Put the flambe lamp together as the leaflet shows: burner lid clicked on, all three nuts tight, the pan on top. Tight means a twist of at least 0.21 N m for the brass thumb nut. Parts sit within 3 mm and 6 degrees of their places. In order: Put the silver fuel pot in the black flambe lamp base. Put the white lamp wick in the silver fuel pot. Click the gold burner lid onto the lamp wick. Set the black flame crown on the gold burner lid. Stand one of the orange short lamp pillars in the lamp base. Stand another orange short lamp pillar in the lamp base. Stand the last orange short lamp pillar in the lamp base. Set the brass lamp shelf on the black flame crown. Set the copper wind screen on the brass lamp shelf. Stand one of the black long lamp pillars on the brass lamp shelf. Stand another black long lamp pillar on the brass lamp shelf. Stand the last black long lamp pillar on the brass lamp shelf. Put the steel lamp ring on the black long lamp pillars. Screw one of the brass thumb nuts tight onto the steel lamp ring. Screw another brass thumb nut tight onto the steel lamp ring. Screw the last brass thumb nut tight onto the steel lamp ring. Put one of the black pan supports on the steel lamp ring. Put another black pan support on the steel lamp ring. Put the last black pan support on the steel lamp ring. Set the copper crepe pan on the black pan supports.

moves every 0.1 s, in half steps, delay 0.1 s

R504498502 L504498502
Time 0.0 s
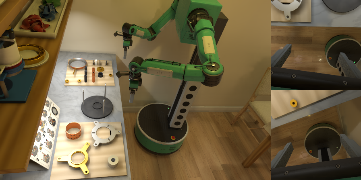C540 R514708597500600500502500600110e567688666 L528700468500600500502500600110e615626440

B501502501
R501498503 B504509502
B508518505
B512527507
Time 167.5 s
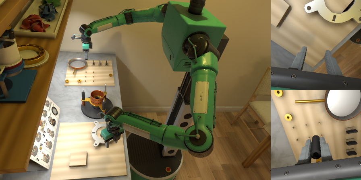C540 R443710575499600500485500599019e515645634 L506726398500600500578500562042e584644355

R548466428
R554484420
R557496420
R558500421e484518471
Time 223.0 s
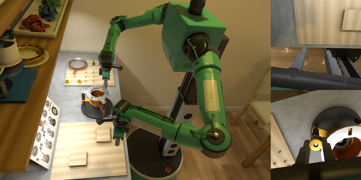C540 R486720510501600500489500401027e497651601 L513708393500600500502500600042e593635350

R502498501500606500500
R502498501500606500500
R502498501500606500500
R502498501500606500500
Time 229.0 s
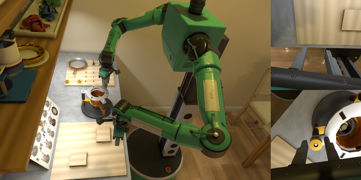C540 R486720510500600500477500403038e498652601 L512708393500600500502500600042e593635350

R502498504500392500500
R502500501500392500500
R502498501500392500500e480464490
R502498501500396500500
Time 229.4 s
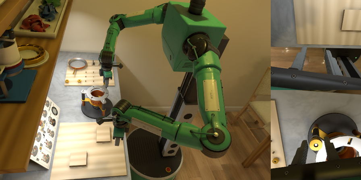C540 R486720510500600500556500417038e494644600 L512708393500600500502500600042e593635350

R502498501498404499500
R500498503500420500500
R502498504500446500500
R503498502500470500500
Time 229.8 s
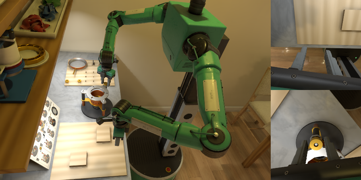C540 R486720510500600500593500464038e491639599 L512708393500600500502500600042e593635350

R502498501500488500500
hold
hold
R502498504500502500495
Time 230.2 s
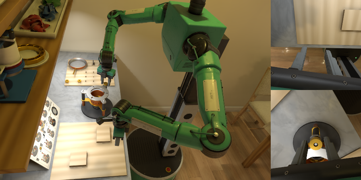C540 R485720510500600501595500467038e491639599 L512708393500600500502500600042e593635350

hold
R500500503500500500495
R502500501
R502498501500500500495
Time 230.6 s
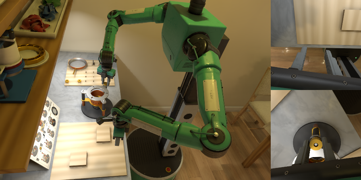C540 R486720510500600501594500467028e491639599 L513708393500600500502500600042e593635350

hold
R500498503500500500495
hold
R500498503500508500500
R502498501500520500500
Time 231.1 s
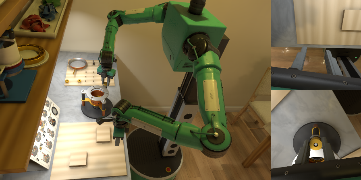C540 R486720510500600501594500465027e491639599 L513708393500600500502500600042e593635350

R502498501500542500500
R502498504500570500500
R500498503499590502500
R502498501499602502500
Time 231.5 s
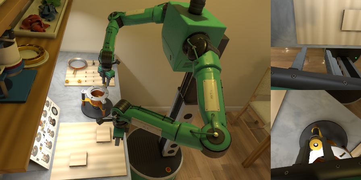C540 R486720510500600501566500425027e493643600 L512708392500600500502500600042e593635350

R502498501500606500500
R502498501500608500500e513526502
R502498501500608500500
R502498501500608500500
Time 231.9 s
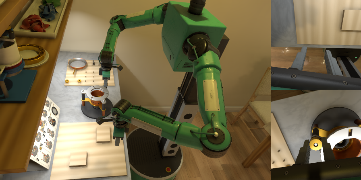C540 R486720510501600500491500400027e496650601 L512708393500600500502500600042e593635350

R500498503499608502500
R500498503499608502500
R500498503500608500500
R500498503500608500500
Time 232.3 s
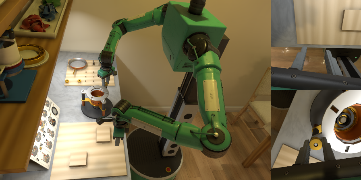C540 R486720510500600500421500439027e501657602 L513708392500600500502500600042e593635350

R502498501500608500500
R502498501500608500500
R502498501500608500500
R502498501500608500500e522532491
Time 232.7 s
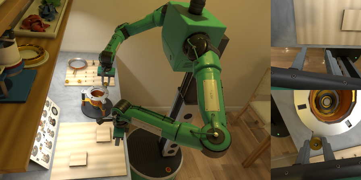C540 R486720510500600500401500516027e507666601 L512708393500600500502500600042e593635350

R500498503500608500500
R500498503500608500500
R500498503500608500500
R500498503500608500500
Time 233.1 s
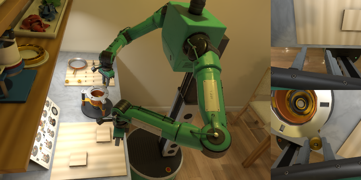C540 R486720510500600500445500583027e514674599 L513708392500600500502500600042e593635350

R500498503500608500500
R500498503499606502500
R500498503499606502500
R500496503500608500500e537536470
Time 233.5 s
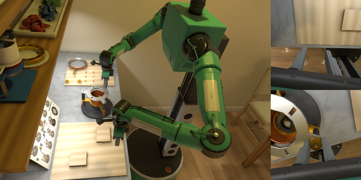C540 R486720510500600500533500595027e522683594 L513708392500600500502500600042e593635350

R500496503500608500500
R500496503500608500500
R500496503500608500500
R502496501502608501500e543532455
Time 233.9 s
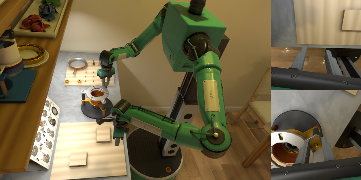C540 R486720510500600500587500549027e533692586 L512708392500600500502500600042e593635350

R502496501502604501500
R502496501500598500500
R500496503499580502500
R500496503499554502500e520512473
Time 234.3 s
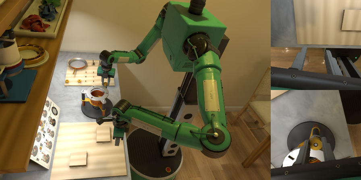C540 R486720510500600501597500475027e542698576 L513708392500600500502500600042e593635350

R500496503500530500500
hold
hold
hold
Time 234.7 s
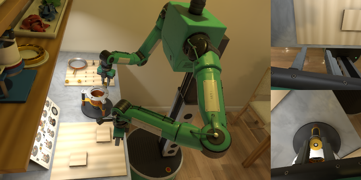C540 R486720510501600501594500467027e544698574 L512708393500600500502500600042e593635350

R500496503500500500514
R500496503500500500511
hold
hold
R504500501500490500500
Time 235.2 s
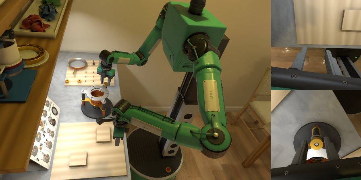C540 R485719510501600501594500466038e544698574 L512708393500600500502500600042e593635350

R504500501499478502500
R502498501499456502500
R502498501500430500500
R502498501500410500500e449472545
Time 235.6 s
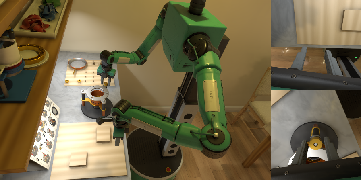C540 R485719510500600501600500491038e539696579 L513708393500600500502500600042e593635350

R502498504500400500500
R502498504498394499500
R503500502500392497500
R502500501500392500500e448458536
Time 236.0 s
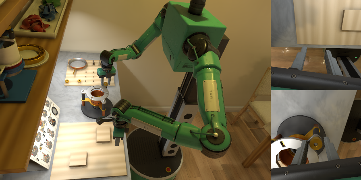C540 R486720510500600501571500571038e529689589 L512708393500600500502500600042e593635350

R502498501498392499500
R502498504498394499500
R502498504500394500500
R500496503500392500500
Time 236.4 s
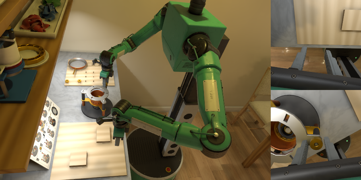C540 R486720510499600500497500600038e519680596 L512708393500600500502500600042e593635350

R502496501500392500500e457454518
R502498501498392499500
R500498503500392497500
R502498504500392500500
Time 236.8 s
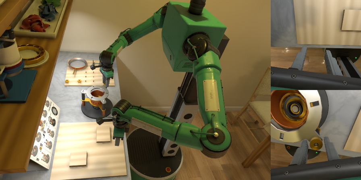C540 R485720510500600500425500566038e511671600 L512708393500600500502500600042e593635350

R503498502500392500500
R503498502500392500500
R502498501500394500500
R502498501500394500500
